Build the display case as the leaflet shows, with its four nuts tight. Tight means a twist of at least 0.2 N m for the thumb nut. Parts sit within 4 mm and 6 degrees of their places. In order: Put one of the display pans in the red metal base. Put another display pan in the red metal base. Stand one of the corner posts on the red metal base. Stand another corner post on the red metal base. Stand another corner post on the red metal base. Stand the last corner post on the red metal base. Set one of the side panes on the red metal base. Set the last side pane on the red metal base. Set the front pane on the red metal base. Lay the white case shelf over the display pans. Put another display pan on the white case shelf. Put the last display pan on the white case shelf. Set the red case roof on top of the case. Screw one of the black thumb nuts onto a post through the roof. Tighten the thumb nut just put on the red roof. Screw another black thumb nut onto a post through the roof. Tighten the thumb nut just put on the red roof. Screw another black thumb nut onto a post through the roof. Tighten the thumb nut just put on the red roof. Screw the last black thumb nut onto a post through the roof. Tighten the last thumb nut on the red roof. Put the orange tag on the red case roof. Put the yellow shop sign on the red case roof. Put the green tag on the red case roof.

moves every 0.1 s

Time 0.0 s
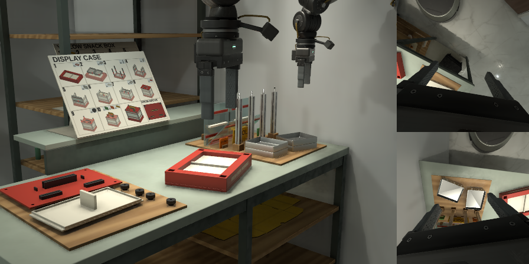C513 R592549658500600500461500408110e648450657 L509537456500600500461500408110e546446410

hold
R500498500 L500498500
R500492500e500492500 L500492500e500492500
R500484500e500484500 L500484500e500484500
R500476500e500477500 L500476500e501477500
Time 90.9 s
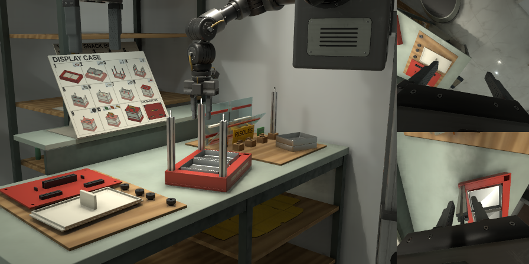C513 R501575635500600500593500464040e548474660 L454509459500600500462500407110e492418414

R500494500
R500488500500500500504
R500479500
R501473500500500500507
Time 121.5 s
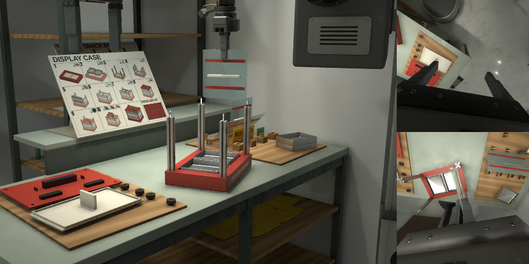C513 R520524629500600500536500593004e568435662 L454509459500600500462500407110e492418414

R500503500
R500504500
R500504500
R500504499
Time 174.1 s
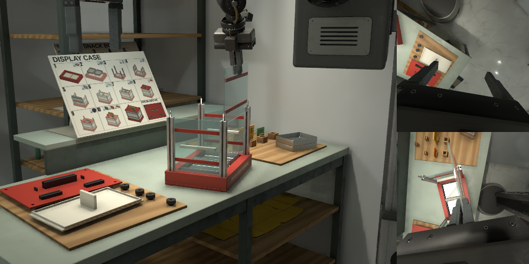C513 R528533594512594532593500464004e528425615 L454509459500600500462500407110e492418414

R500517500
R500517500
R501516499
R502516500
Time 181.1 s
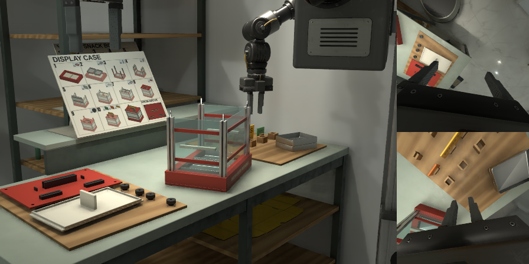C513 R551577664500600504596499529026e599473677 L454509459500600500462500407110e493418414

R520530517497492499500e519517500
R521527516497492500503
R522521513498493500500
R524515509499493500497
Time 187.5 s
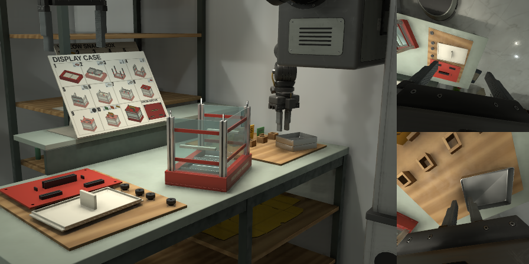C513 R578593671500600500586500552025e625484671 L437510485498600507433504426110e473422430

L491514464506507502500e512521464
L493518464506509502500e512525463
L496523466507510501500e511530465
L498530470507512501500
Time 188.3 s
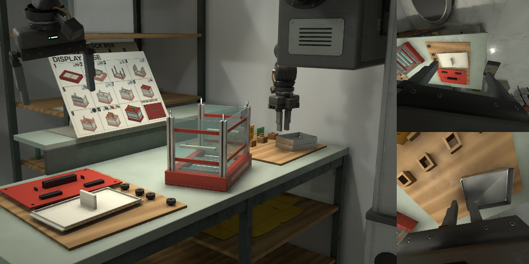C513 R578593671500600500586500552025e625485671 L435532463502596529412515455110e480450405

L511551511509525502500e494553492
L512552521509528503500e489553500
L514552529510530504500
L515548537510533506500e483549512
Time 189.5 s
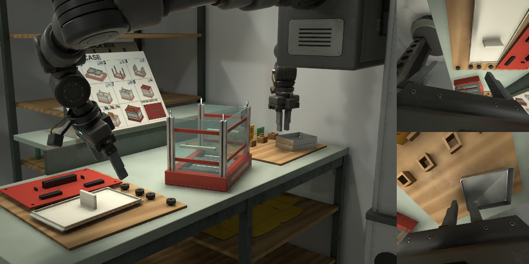C513 R578593671500600500586500552025e625485671 L449578506529589535447485583110e457492432

L497506530502539515500e478490546
L492503525501537515500e481485544
L488500520499536515500e483481543
L485496516498534515500e486477540
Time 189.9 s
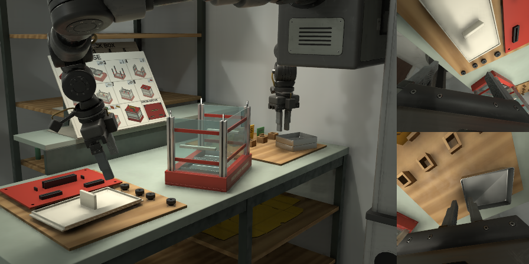C513 R578593671500600500586500552025e625484671 L447579517525594522499478597110e449486450

L482493512497531514500e489476537
L480491509496528513500e492476533
L479490506495524512500e494476530
Re501501500 L479489503495522511500e496478525
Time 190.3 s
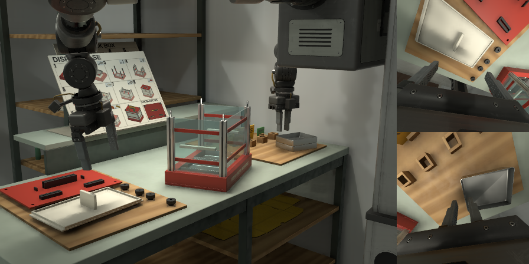C513 R578593671500600500586500552025e626485671 L439577521513599509541486590110e446477464

L480487502496519510500e498479521
Re498497500 L483489501496515508500e499481517
L486492500496512506500e499485514
L489493500497509505500e500490510
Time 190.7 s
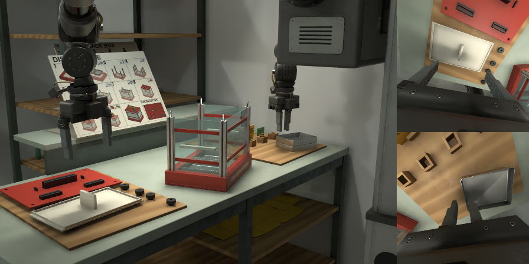C513 R578593671500600500586500552025e625485671 L432572521503600502561497579110e445470471

L492493501498506503500e500491506
hold
L499499499
L500499500
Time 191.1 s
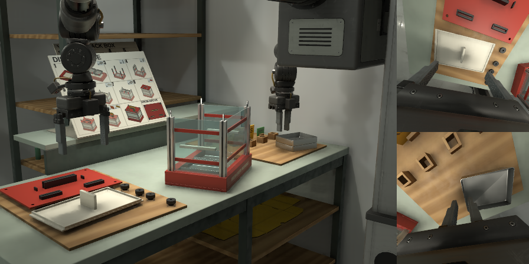C513 R578593671500600500586500552025e625485671 L430571521501600500565500576110e445468472

hold
hold
L500506500500500501491
L501513500500500501474
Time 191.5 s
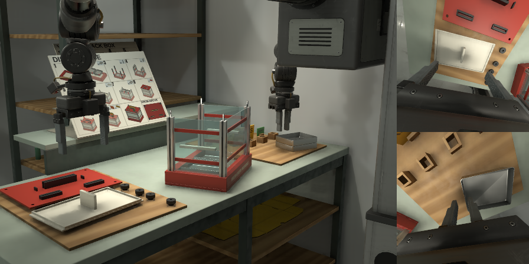C513 R578593671500600500586500552025e625484671 L430571522500600500565500576109e445468473

L501520500
L500524500500500500467
L499529500
L498533500500500500474
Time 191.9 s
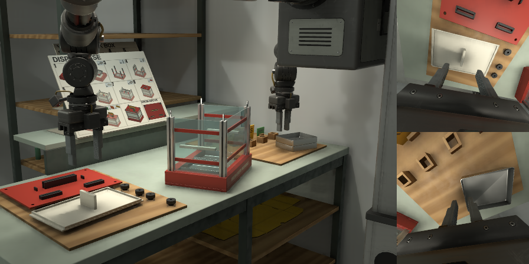C513 R578593671500600500586500552025e625485671 L430580522500600500565500576062e445474475

L499533499
L501530500501500500488e502526501
L501525499
L499520499
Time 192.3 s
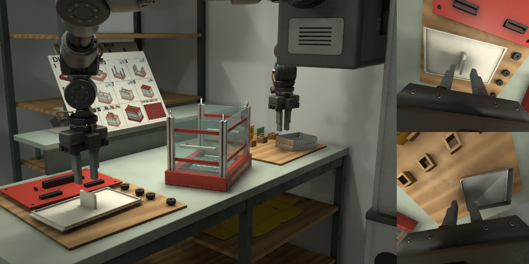C513 R578593671500600500586500552025e625484671 L430592521501600500565500576036e446484477

L499517499
L500516499
L500515500
L500513500
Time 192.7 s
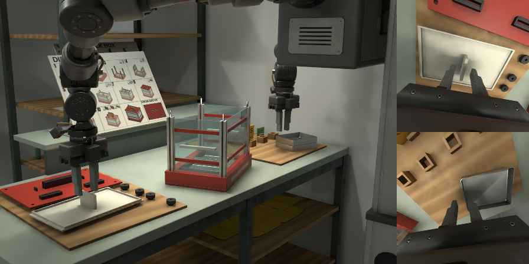C513 R578593671500600500586500552025e625484671 L430599521500600500565500576036e446488478

L500512500
L500513500
L500512501
L500510500
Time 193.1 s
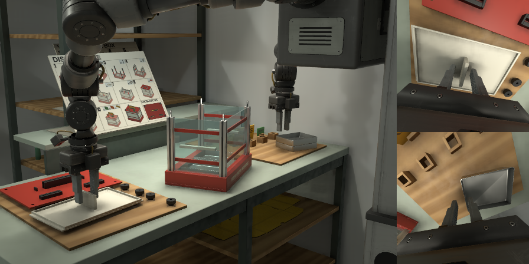C513 R578593671500600500586500552025e625484671 L430604521500600500565500576036e447492480

L501506500
hold
hold
hold
L500500500500500500464
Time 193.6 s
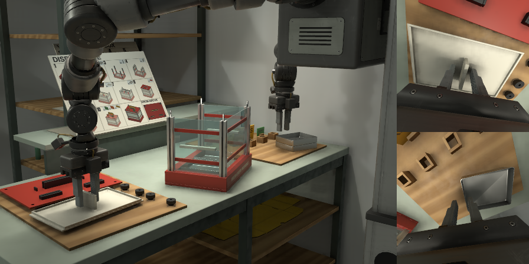C513 R578593671500600500586500552025e625484671 L430606521500600500565500576036e447493480

hold
hold
hold
hold
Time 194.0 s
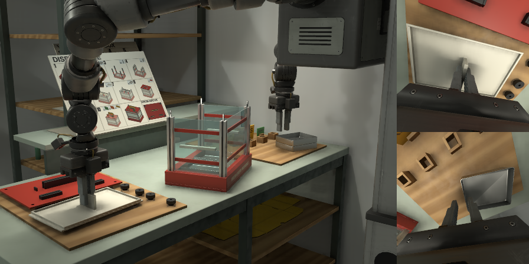C513 R578593671500600500586500552025e625484671 L430606521500600500565500576008e447493480

hold
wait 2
L500493499
L500487500
L499479501
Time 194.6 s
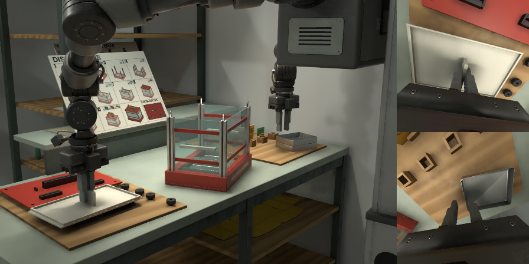C513 R578593671500600500586500552025e625484671 L430603522500600500565500576008e447492479

L502474501
L504468503
L508465506500499500500
L512461510
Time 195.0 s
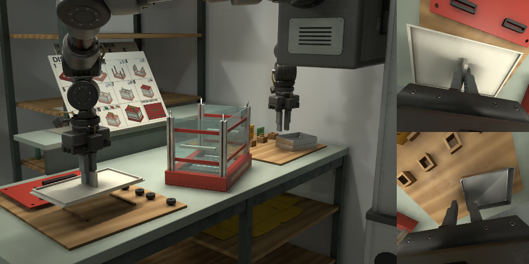C513 R578593671500600500586500552025e625484671 L432590523500600500564500576008e446484476

L515459514499498500500e498474502
Re501500500 L516456516499498500500e498472505
L517454517500497499500e499471504
L518455516500497499500
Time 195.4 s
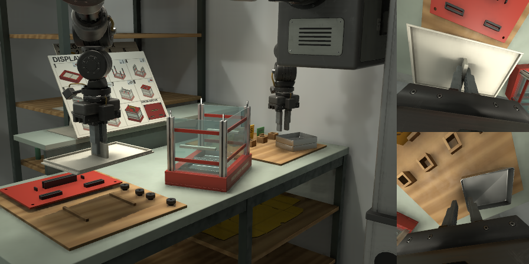C513 R578593671500600500586500552025e625484671 L438573529500600500562500579008e445474477

L518457516
L518459519500498500500
L519461522500497500500
L523465525499497500500
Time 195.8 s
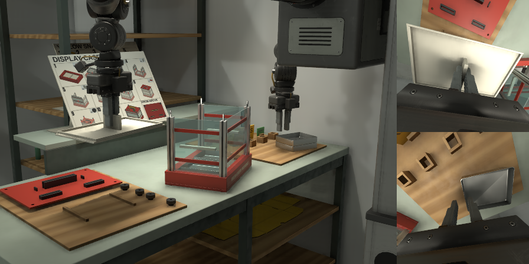C513 R578593671500600500586500552025e625484671 L444559536500600500559500580008e445464480

L526468527499497500500e505478525
L528475530500497499500e507475530
L528480531500496499500e509477532
L529486531500496500500e509485534
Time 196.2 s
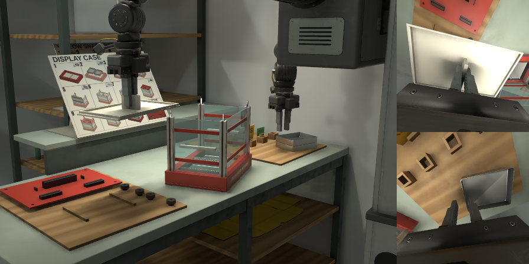C513 R578593671500600500586500552025e625484671 L456548549500600500555500584008e448455492

L530491530500496500500e509493533
L530495529500497500500e509497532
L531498528500497500500e510500532
L532498528500497500500e511501533
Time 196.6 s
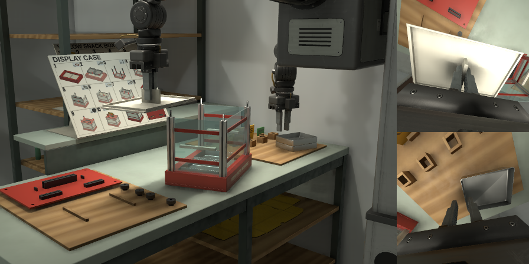C513 R578593671500600500586500552025e625484671 L468546560500600499551501586008e452454505

L533497530501496500500e514498535
L533498531501496500500e518491537
L533499531500496500500e521491537
L532498532500497499500e522495536
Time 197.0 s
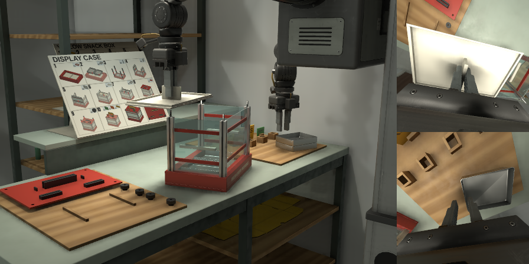C513 R578593671500600500586500552025e625484671 L481546572500600500546500589008e459452519

L531498532500497499500e522499534
L531497532501497500500
L530498530501496500500
L531498529500496500500
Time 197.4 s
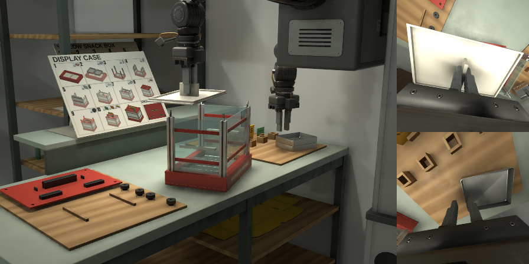C513 R578593671500600500586500552025e625485671 L493545585500600500542500591008e468452532

L531498529500497500500
L528499527500497500500
L524500524500497500500
L519501520
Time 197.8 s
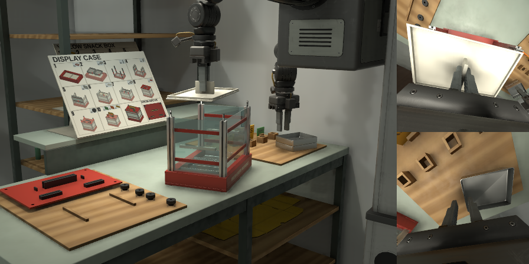C513 R578593671500600500586500552025e625485671 L504545595500600499538500593008e477453543

L515502516501498500500
L511506511
L507511507
L503515503
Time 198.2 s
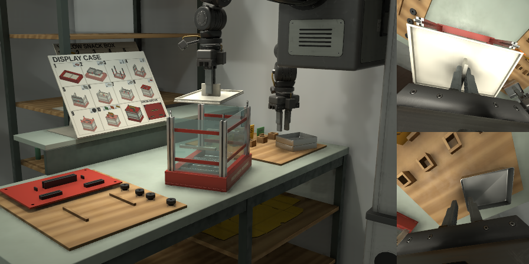C513 R578593671500600500586500552025e625485671 L508548599500600500536500593008e482456548

L501515501
L500515499
L500514498
L500512498
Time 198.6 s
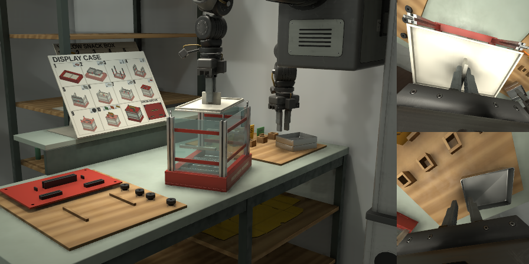C513 R578593671500600500586500552025e625485671 L508554599500600500536500593008e482461549

L500509499
L500505500
L500502500
hold
hold
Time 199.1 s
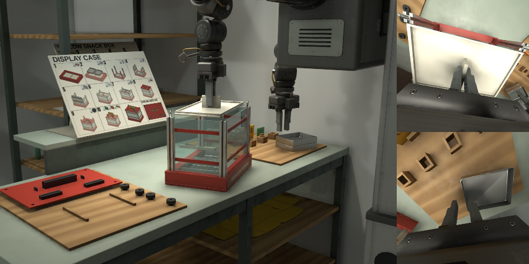C513 R578593671500600500586500552025e625485671 L508557599500600500536500593008e482463549

hold
L500502499
L500505499
L500507500
L500508500
